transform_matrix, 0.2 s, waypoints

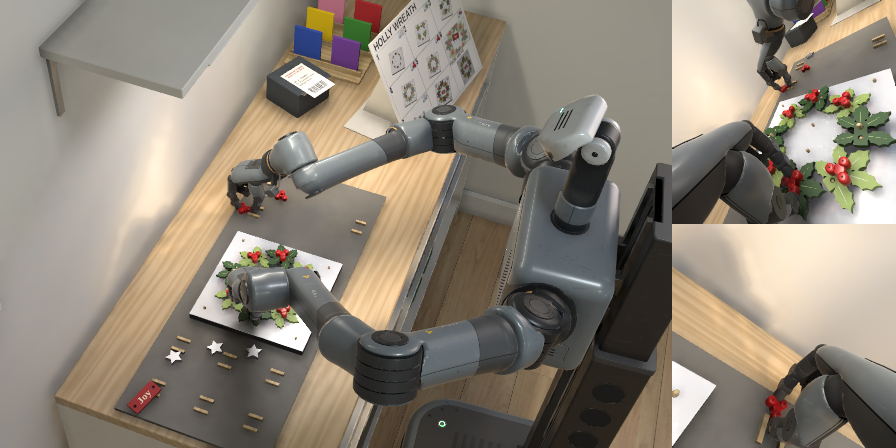R 692 -169 28, 0 0 -100, 98 -19 0, 8, tips 16 29 124, 25 63 126, 6 44 75, -13 41 67. L 582 120 59, 3 -1 -100, -59 80 -3, 7, tips 17 -29 123, 25 -61 125, 6 -45 63, -14 -43 57. Base. Camera 242 1154 1486, 12 -67 -73, -96 -26 7
right matrix: 0.185 0.983 -0.002 0.692 0.983 -0.185 0.001 -0.169 0.001 -0.002 -1.000 0.028; gripper: 0.008; thumb: 0.016 0.029 0.124; index: 0.025 0.063 0.126; middle: 0.006 0.044 0.075; ring: -0.013 0.041 0.067
left matrix: -0.804 -0.594 0.030 0.582 -0.595 0.804 -0.011 0.120 -0.017 -0.026 -1.000 0.059; gripper: 0.007; thumb: 0.017 -0.029 0.123; index: 0.025 -0.061 0.125; middle: 0.006 -0.045 0.063; ring: -0.014 -0.043 0.057
base: 0.000 0.000 0.000

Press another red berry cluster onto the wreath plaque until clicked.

right matrix: 0.185 0.983 -0.003 0.693 0.983 -0.185 0.001 -0.169 0.001 -0.003 -1.000 0.027; gripper: 0.000; thumb: 0.018 0.043 0.120; index: 0.024 0.049 0.121; middle: 0.006 0.044 0.072; ring: -0.013 0.041 0.064
left matrix: -0.805 -0.593 0.025 0.581 -0.594 0.805 -0.009 0.120 -0.015 -0.023 -1.000 0.055; gripper: 0.000; thumb: 0.020 -0.041 0.120; index: 0.024 -0.049 0.121; ring: -0.013 -0.043 0.057
